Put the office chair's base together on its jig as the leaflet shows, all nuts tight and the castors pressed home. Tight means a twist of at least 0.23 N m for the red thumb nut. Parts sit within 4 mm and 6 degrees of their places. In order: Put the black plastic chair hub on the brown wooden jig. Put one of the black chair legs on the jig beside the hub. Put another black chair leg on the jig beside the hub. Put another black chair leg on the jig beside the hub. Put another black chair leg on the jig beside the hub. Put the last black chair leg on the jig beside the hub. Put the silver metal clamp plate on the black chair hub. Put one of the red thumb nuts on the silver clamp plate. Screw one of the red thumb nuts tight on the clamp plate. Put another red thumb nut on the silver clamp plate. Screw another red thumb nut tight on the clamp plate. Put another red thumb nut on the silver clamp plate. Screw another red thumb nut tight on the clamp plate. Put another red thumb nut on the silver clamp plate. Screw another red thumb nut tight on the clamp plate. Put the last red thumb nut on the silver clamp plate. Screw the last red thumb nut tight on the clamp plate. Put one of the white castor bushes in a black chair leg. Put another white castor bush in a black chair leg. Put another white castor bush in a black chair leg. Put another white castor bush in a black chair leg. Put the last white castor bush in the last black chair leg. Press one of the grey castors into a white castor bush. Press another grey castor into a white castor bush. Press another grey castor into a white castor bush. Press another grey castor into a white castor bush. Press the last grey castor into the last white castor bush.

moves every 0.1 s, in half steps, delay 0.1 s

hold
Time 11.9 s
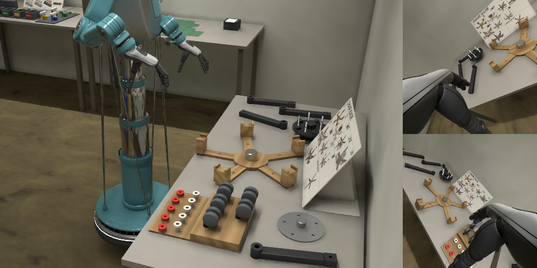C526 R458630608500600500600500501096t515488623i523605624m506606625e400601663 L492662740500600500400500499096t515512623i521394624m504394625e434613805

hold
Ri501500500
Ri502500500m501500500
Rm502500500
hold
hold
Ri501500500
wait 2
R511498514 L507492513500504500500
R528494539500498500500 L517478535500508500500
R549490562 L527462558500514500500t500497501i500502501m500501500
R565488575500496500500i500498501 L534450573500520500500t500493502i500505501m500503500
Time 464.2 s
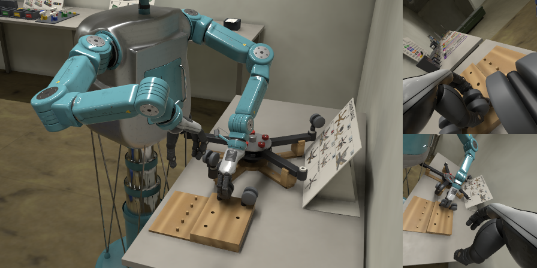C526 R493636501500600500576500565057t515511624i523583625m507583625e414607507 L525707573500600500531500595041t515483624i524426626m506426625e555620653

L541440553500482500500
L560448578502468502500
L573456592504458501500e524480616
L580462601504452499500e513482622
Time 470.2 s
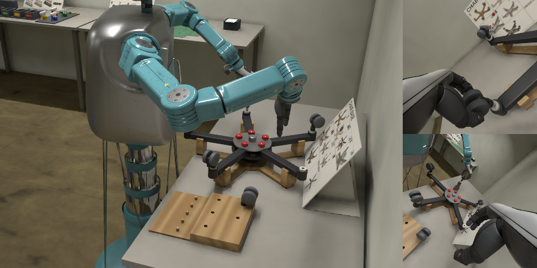C526 R561636549500600500527500596057t515511624i523583625m507583625e491607511 L555684725500600509400500499041t515483624i524427626m507427625e483606768

hold
L500502500
L500508500
L500514500
L500516500
L500516500
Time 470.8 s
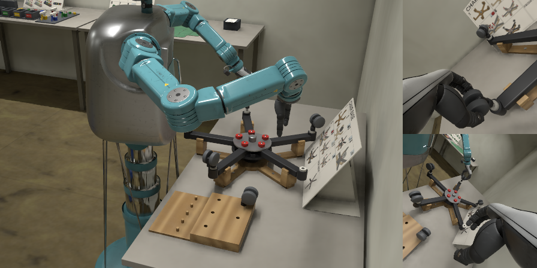C526 R561636549500600500527500596057t515511624i523583625m507583625e491607511 L555686725500600509400500499041t515483624i524427626m507427625e484606768

L500514500
L500510498
L500508498
L500510498
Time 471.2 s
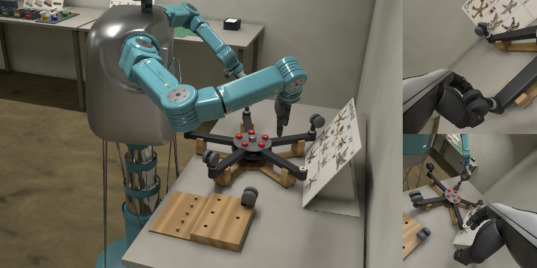C526 R561636549500600500527500596057t515511624i523583625m507583625e491607511 L555689725500600509400500499041t515483624i524427626m507427625e484607767

L500510498
hold
L500504500
L500500500
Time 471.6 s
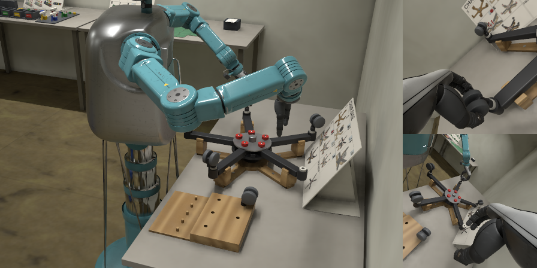C526 R561636549500600500527500596057t515511624i523583625m507583625e491607511 L555689725500600509400500499041t515484624i524428626m506427625e485608767

L500496500
L500494500
L500494500
hold
hold
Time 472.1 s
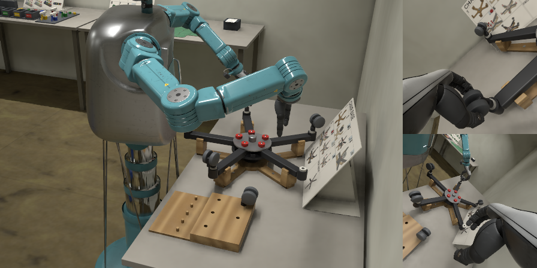C526 R561636549500600500527500596057t515511624i523583625m507583625e491607511 L555689725500600509400500499042t515484624i524427626m507427625e484607768

L502498500
L502502500t501482497i499508498m500508498
Lt500494499i499503499m500503499
Lt500501500i500499500m500499500
Lt500501500i500499500m500499500
Lt500501500i500498500m500498500
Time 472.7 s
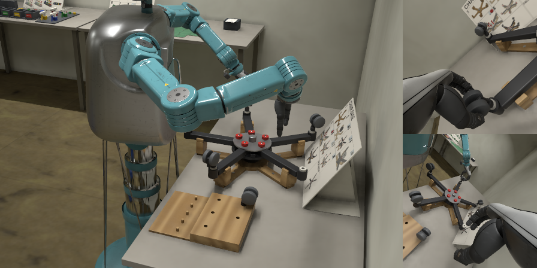C526 R561636549500600500527500596057t515511624i523583625m507583625e491607511 L555689725500600509400500499045t515486624i524426626m507426625e485608767

Lt500502500i500497500m500497500
Lt500505500i500493500m500493500
Lt500506500i500492500m500492500
Lt500502500
Lt500499500
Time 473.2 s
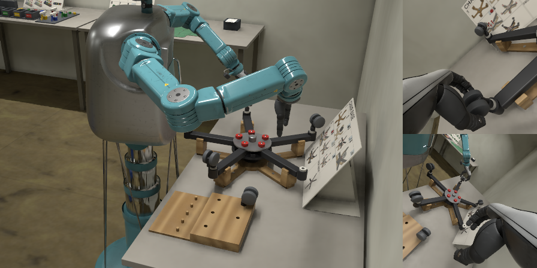C526 R561636549500600500527500596057t515511624i523583625m507583625e491607511 L555689725500600509400500499056t515490624i524420626m507419626e485608767

hold
hold
R492524510 L500474500
R481552520 L500444500500504500500
R473574528500502500500 L506420501498522500500
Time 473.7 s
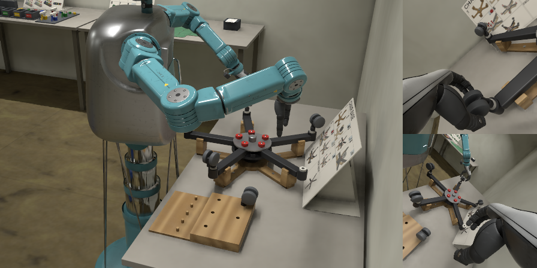C526 R560638550500600500527500596057t515511624i523583625m507583625e490607511 L555687725500600509400500500058t515490624i524417625m507417625e484607768

R471584530 L510412500497542505500
R470592534500502500500 L512412498497558505500
R470594534 L512418498495566505500
R470594534500502500500 L514424497495570505500
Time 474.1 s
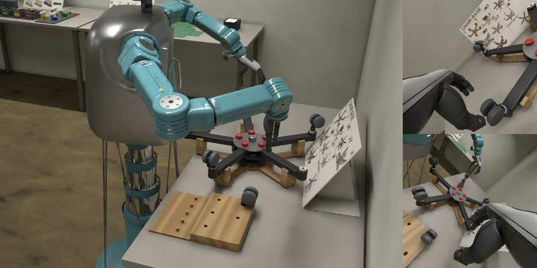C526 R554655556500600500529501596057t515511624i523583625m507583625e484612509 L556670725500600508403498526058t515489624i524417625m507417625e478601770

R472594532 L515428493495574505500
R471594530502502500500 L515426493494576503500
R475592527e493522503 L517420493494580503500e546480485
R478586525500502498500 L517416493494580503500
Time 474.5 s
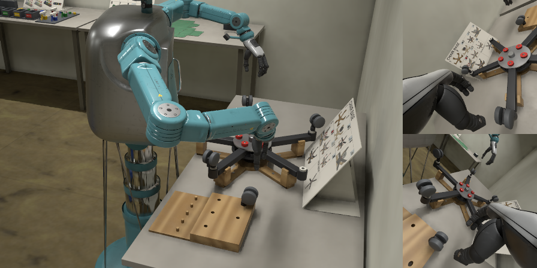C526 R548675563500600500530500595057t515511624i523583625m507583625e481617509 L559654724500600504430497571058t515489624i524417625m507417625e479598770

R487576517 L519418492494572501500
R492560510 L517434493496554501500
R496532503 L509464494498528502500
L502490498500508502500
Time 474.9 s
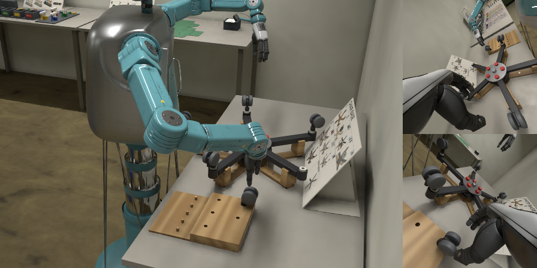C526 R545691567500600500531500595057t515511624i523583625m507583625e481622510 L563637722501600500473500596058t515489624i524417625m507417625e491594765

hold
hold
hold
hold
L500502500
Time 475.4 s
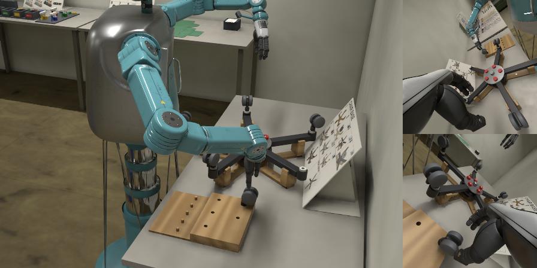C526 R545692567500600500531500595057t515511624i523583625m507583625e480623511 L563636722500600500476500597058t515489624i524417625m507417625e493593764

hold
L502502500
hold
hold
R500524502
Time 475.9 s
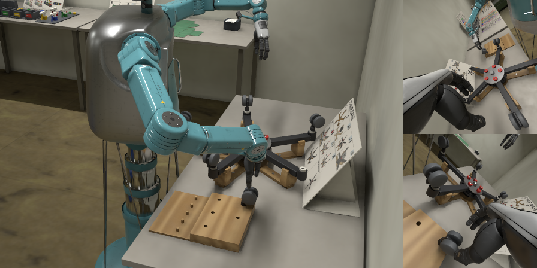C526 R545692567500600500531500595057t515511624i523583625m507583625e480623511 L564636722500600500476500597058t515489624i524417625m507417625e493594764

R499548504
R497560505500500502500
R498558502
R498550502
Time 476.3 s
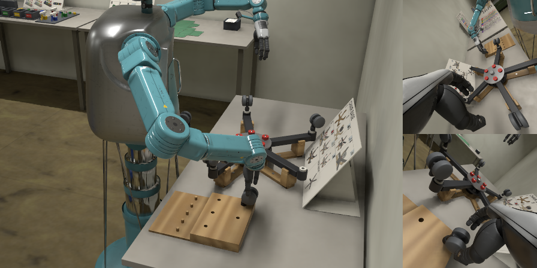C526 R544702567500600500531500595057t515511624i523583625m507583625e481627513 L564636722500600500476500597058t515489624i524417625m507417625e493594764

R498538500
R498520500
R500506498
hold
